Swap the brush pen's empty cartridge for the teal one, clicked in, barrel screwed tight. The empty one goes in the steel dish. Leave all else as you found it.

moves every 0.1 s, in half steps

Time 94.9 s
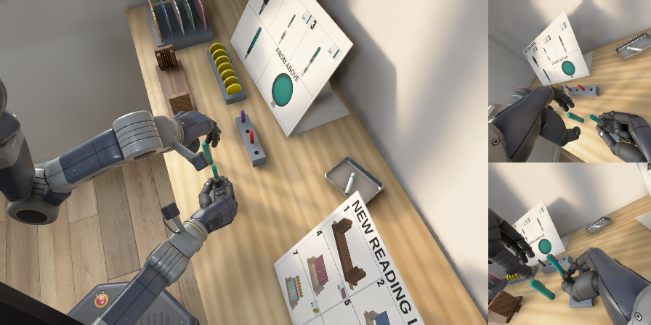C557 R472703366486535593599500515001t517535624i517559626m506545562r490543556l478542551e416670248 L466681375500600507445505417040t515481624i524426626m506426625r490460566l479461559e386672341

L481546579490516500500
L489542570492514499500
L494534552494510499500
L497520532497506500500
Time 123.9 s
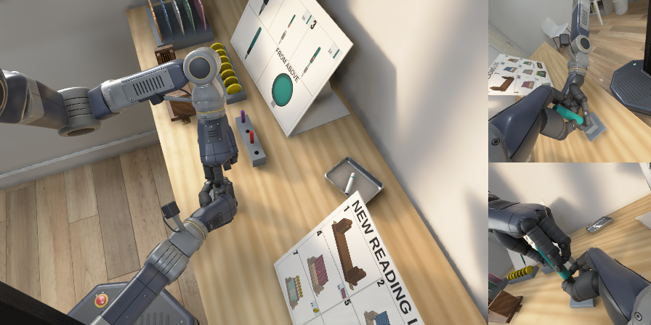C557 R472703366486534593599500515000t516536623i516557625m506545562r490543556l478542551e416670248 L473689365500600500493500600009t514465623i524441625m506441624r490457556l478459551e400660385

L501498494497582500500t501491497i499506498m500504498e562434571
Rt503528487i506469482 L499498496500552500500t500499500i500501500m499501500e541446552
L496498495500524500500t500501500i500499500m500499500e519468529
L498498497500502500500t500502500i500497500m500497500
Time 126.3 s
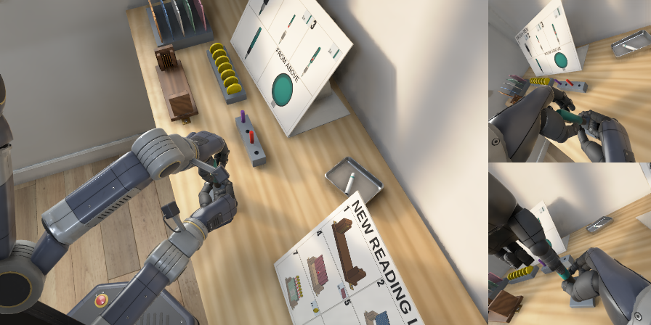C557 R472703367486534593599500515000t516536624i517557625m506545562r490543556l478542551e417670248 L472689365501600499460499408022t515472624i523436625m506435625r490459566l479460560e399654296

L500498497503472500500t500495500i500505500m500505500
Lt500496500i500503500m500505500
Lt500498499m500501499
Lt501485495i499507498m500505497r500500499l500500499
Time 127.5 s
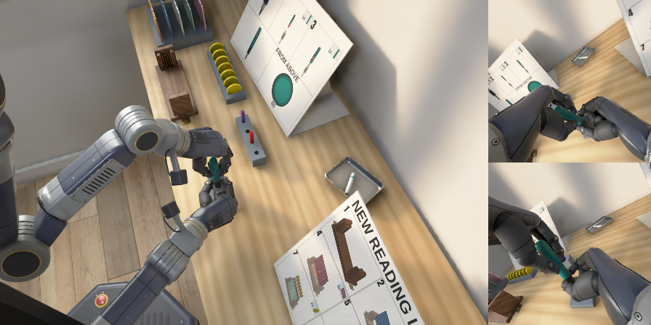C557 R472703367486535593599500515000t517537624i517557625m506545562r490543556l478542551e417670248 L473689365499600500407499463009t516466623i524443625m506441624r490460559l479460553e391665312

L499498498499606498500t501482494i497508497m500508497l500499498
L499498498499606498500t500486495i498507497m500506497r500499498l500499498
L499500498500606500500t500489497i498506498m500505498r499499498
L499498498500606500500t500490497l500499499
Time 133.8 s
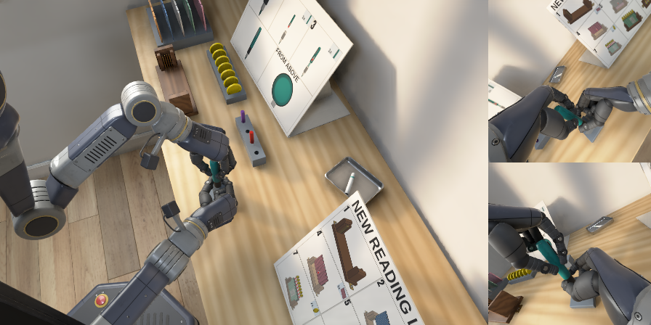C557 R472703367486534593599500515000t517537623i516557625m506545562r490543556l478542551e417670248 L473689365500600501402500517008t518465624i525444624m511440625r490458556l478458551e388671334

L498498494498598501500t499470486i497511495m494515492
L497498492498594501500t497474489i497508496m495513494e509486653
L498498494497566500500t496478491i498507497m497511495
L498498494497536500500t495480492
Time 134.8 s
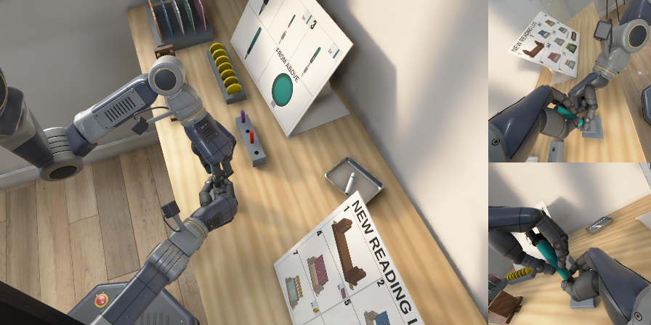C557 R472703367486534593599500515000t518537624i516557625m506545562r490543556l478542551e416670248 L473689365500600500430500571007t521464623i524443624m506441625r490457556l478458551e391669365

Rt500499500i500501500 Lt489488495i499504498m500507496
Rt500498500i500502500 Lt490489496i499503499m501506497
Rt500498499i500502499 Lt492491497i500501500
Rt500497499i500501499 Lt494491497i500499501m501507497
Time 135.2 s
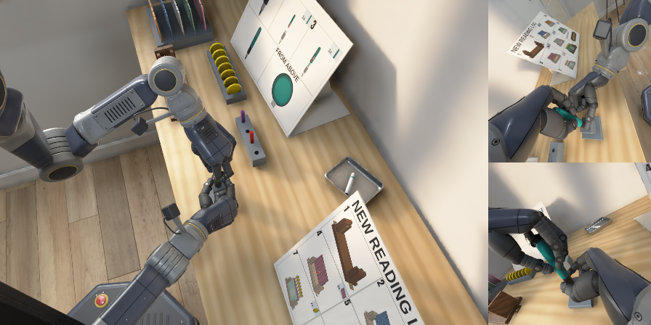C557 R473703365486534593599500515006t518533624i516562625m506545562r490543556l478542551e416670247 L472688364500600500430500571009t514465624i523445624m506438626r490457556l478458551e391669365

Rt498488500i499510500m500499505r500498503l500499501 Lt498494498i500500501m500507497
Rt498484501i500516500m500499504r500497504l500498505 L500500500t499492498i500501500
Rt498488501i500515500m500499507r500498506l500499504 Lt500492498
Ri500506500m500500506l500499503 Lt500495499i500499500m499505498
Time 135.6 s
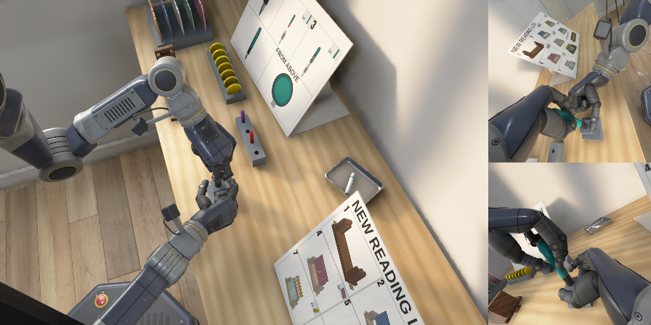C557 R473703365486535593599500515027t516519624i515577625m506544567r490540560l478540555e416670247 L473688364500600500430500571009t513466624i523445624m507439626r490457556l478458551e391669365

Ri500499500m500500506l500500502 Lt501498499i500497500m499504498r500500501l500500501
Rm500500504r500500502 Lr500501502l500501502
R499498496m500500503r500500502l501500502 Lr500501503
R500494487r500500502 Ll501501502
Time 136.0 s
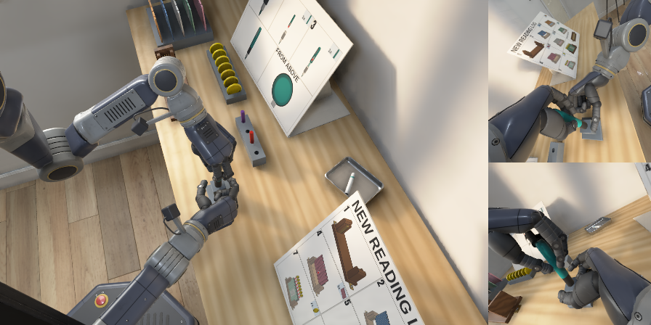C557 R473703365486534593599500515028t516517625i515576625m506544573r490540564l478540557e416670247 L473688364500600500430500571012t514467624i523442624m506439625r490458558l478459553e391669365

R502490479r500500502l500500502
R503486470
R502480466l500500501
R505472459
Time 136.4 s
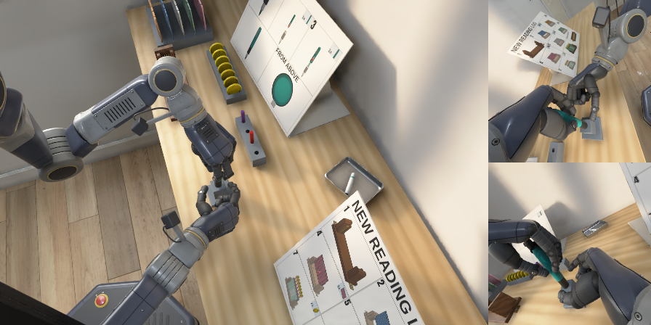C557 R474700359486535593599500515028t516517625i515576625m506544574r490540566l478540559e415671242 L473689364500600500430500571012t514467624i523442624m506439625r490458559l479460554e391669365

R504464452
R506462454
R504466462
R502476476e499498478
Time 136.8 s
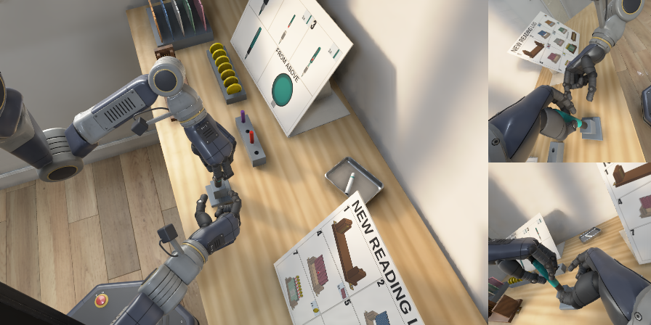C557 R475692350486535593599500515028t516517625i515576625m506544574r490540566l478540559e412671234 L473688364500600500430500571012t514467624i523442624m506439625r490458559l479460554e391669365

R500486487e505498486
Re504500495
hold
hold
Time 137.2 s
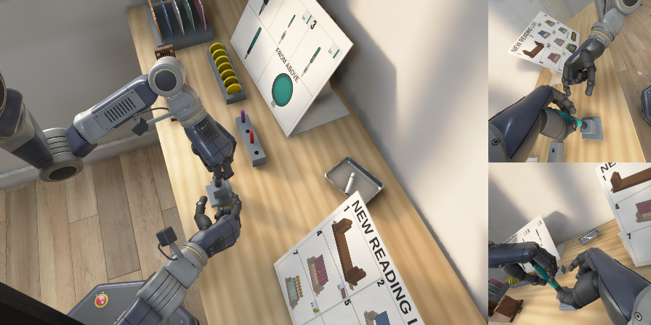C557 R475691348486534593599500515028t516517625i515576625m506544574r490540566l478540559e412671232 L473688364500600500430500571012t515467624i523442624m506439625r490458559l479460554e391669365

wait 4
R498498497 L498500501
hold
hold
hold
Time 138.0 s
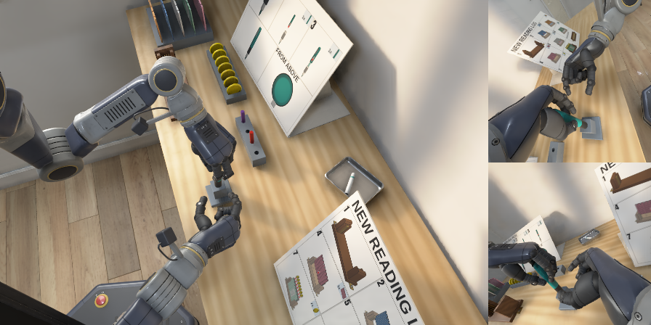C557 R475691348486534593599500515028t516517625i515576625m506544574r490540566l478540559e412671232 L473689365500600500430500571012t515467624i523442624m506439625r490458559l479460554e391669365

L494500499
L491500502
L490502500
L490502500t500498500m500502499r500500501l500500501
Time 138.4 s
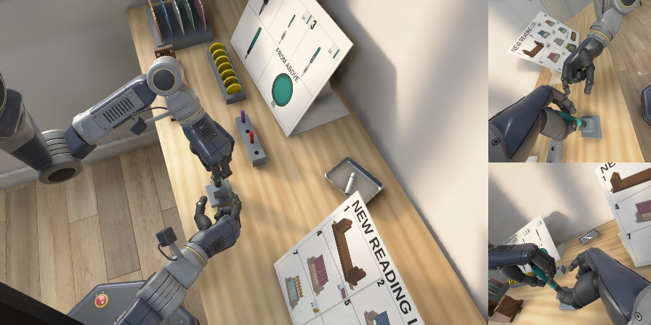C557 R475691348486534593599500515028t516517625i515576625m506544574r490540566l478540559e412671232 L471689365501600500430501571012t515467624i523442624m506439625r490458559l479460554e390670363

Lt500499500m500501500r500500501l500500501
Lt500501500i500499500m500499500r500500499l500500499
Lt500502500i500497500m500497500r500500499l500500499
Lt500503500i500496500m500496500
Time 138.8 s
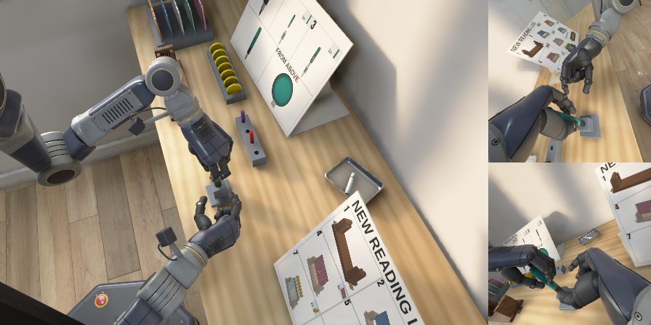C557 R475691348486534593599500515028t516517625i515576625m506544574r490540566l478540559e412671232 L471689365500600500430500571014t515468624i523441624m506438625r490458559l478460553e390670363

Lt500504500i500495500m500495500
Lt500506500i500493501m500495500r500501503l500500502
Li500494501m500496500r500501505
hold
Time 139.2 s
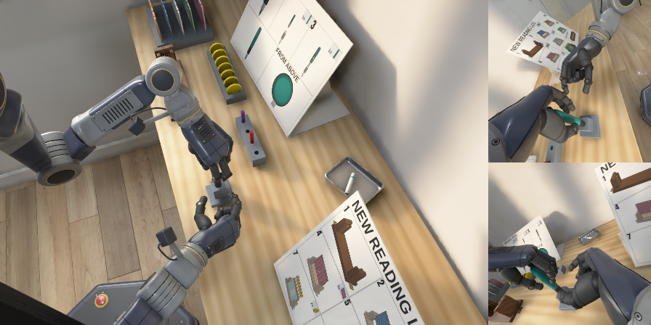C557 R475691348486534593599500515028t516517625i515576625m506544574r490540566l478540559e412671232 L471689365500600500430500571027t514474624i523433625m506432625r490459562l478460555e390670363

Lt500502500i500498500r500501503l500500502
Lr500500502
Lr500500502
Ll500500502
Lt501500500i500499500
hold
Lt500505500i500495500m500495500l501501502
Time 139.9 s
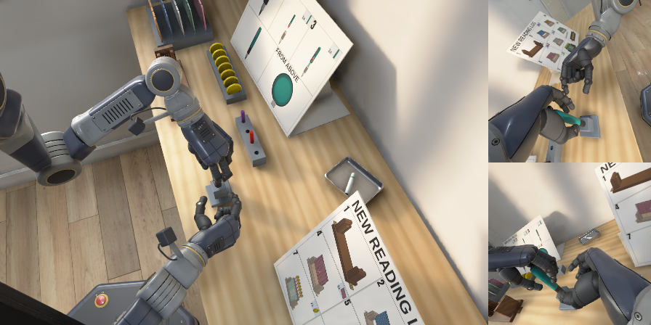C557 R475691348486534593599500515028t516517625i515576625m506544574r490540566l478540559e412671232 L471689365500600500430500571030t515476624i523431625m506431625r490459566l478460558e390670363

L502498503t500508500i500492500m500492500l501501501
L506498508
L505498506
L501494502
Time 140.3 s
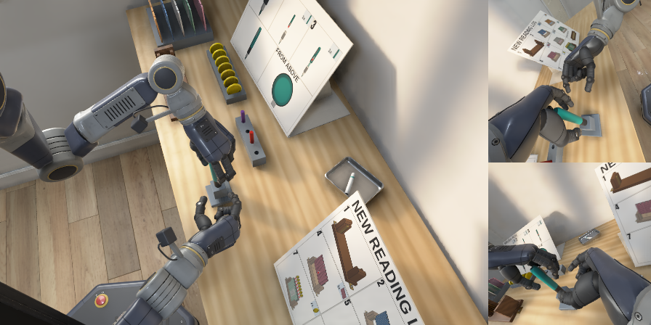C557 R475691348486534593599500515028t516517625i515576625m506544574r490540566l478540559e412671232 L472689366500600500430500571045t515483624i523423625m506423625r490460566l479461559e390669365

L498482497
L498470497
L499458498
L499450498
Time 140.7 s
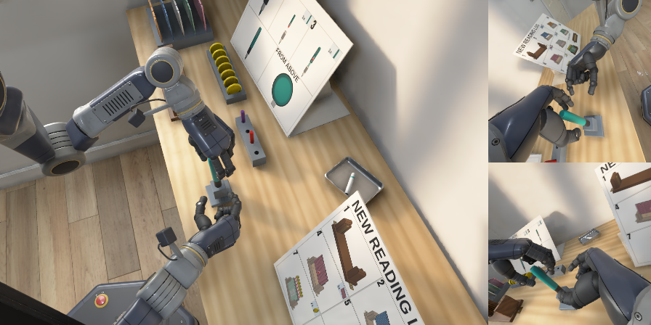C557 R475691348486534593599500515028t516517625i515576625m506544574r490540566l478540559e412671232 L472683366500600500430500571046t515483624i523423625m506423625r490460566l479461559e392668369

L499454498500496500500
L499462498500490500500
L499468498500482500500
L499470498500474500500
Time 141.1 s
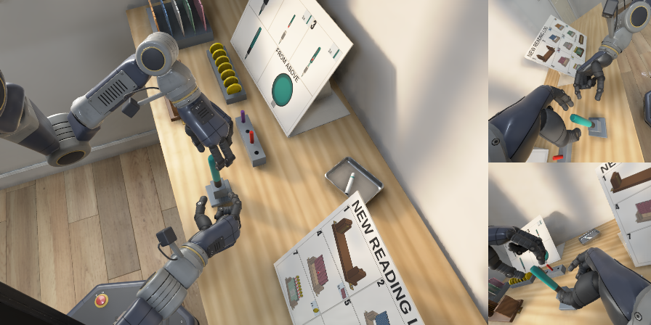C557 R475691348486534593599500515028t516517625i515576625m506544574r490540566l478540559e412671232 L472674367500600500424500565046t515483624i523423625m506423625r490460566l479461559e393667372

L498472497500470500500
L498474497500468500500e498500497
L498476497500468500500
L497476500500470500500
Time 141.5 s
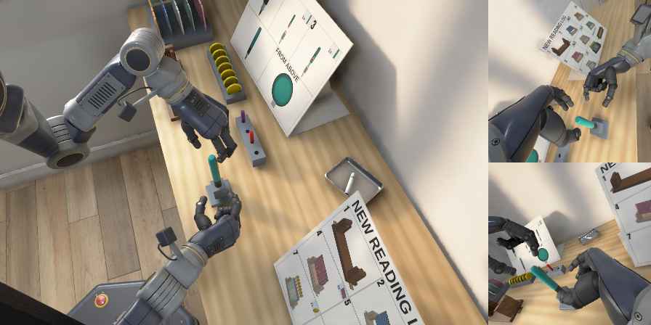C557 R475691348486534593599500515028t516517625i515576625m506544574r490540566l478540559e412671232 L472669366500600500411500546046t515483624i523423625m506423625r490460566l479461559e393667371

L499480498500476500500
L498484497500482500500
L498490497500488500500
L496494498500492500500
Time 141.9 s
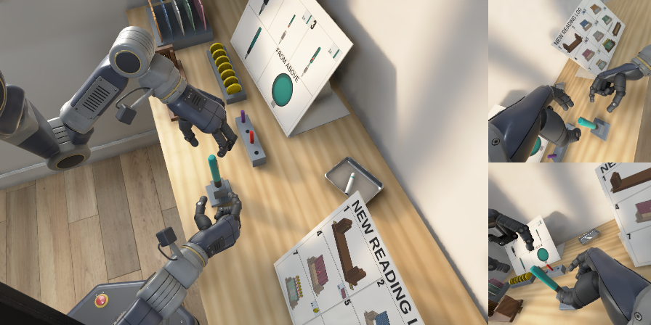C557 R475691348486534593599500515028t516517625i515576625m506544574r490540566l478540559e412671232 L472665366500600499405500532046t515483624i523423625m506423625r490460566l479461559e394667371

L497496500
hold
hold
hold
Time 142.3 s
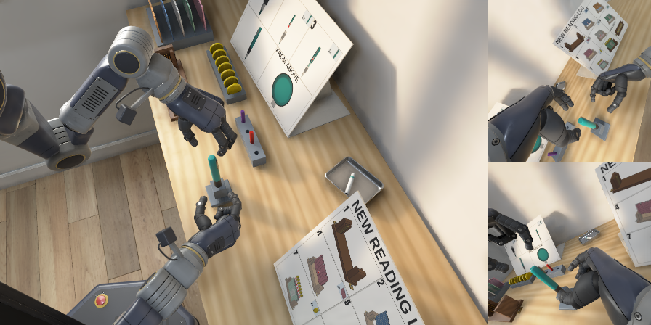C557 R475691348486534593599500515028t516517625i515576625m506544574r490540566l478540559e412671232 L472665366500600499405500530046t515483624i523423625m506423625r490460566l479461559e394667371

hold
hold
hold
hold
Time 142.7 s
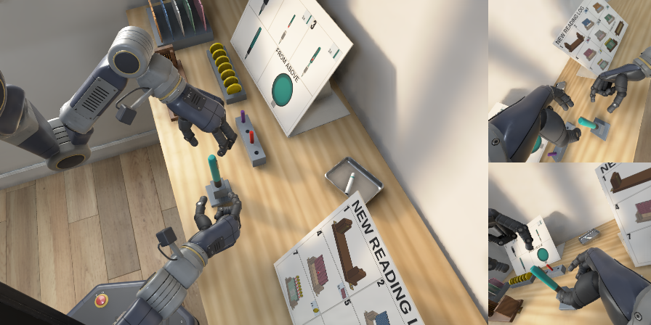C557 R475691348486534593599500515028t516517625i515576625m506544574r490540566l478540559e412671232 L472665366500600499405500531046t515483624i523423625m506423625r490460566l479461559e394667371

done
